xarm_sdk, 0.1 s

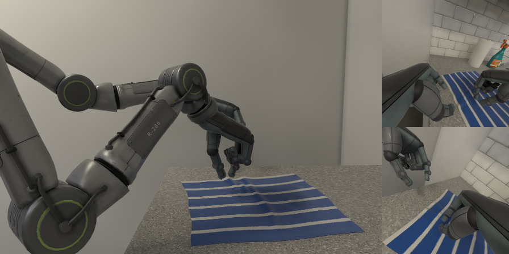R 578 -271 50, 4 12 -99, 94 -34 0, 0, tips 18 43 148, 19 68 150, 8 52 88, -12 48 78, -26 48 69. L 681 -166 91, -47 -55 -69, -76 65 0, 27, tips 18 -25 148, 18 -87 149, 7 -52 88, -12 -48 79, -25 -46 71. Camera 68 -789 309, 61 77 -20, 78 -63 -5
right.set_servo_cartesian([577.6, -270.6, 50.4, -179.8, -7.3, 69.8])
right.set_gripper_position(0)
right.move_thumb(17.8, 43.4, 147.9)
right.move_index(18.9, 68.0, 149.6)
right.move_middle(7.8, 52.1, 88.0)
right.move_ring(-11.8, 47.7, 78.3)
right.move_little(-25.6, 47.7, 68.8)
left.set_servo_cartesian([681.2, -165.9, 91.0, 179.9, -46.8, -130.4])
left.set_gripper_position(199)
left.move_thumb(17.9, -24.7, 148.0)
left.move_index(18.5, -86.9, 149.1)
left.move_middle(7.2, -51.6, 88.1)
left.move_ring(-11.8, -47.7, 79.0)
left.move_little(-25.1, -46.2, 70.6)

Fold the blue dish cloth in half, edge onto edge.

right.set_servo_cartesian([595.3, -277.2, 53.2, -180.1, -7.0, 63.9])
right.set_gripper_position(23)
right.move_thumb(17.8, 39.4, 147.9)
right.move_index(18.9, 72.0, 149.6)
right.move_middle(7.8, 52.1, 88.1)
right.move_ring(-12.2, 48.1, 78.1)
right.move_little(-25.6, 46.7, 69.8)
left.set_servo_cartesian([681.4, -165.9, 90.8, 180.0, -46.8, -130.5])
left.set_gripper_position(201)
left.move_thumb(17.9, -24.9, 147.9)
left.move_index(18.4, -86.9, 149.1)
left.move_middle(7.2, -51.7, 88.1)
left.move_ring(-11.8, -47.8, 79.1)
left.move_little(-25.2, -46.3, 71.1)
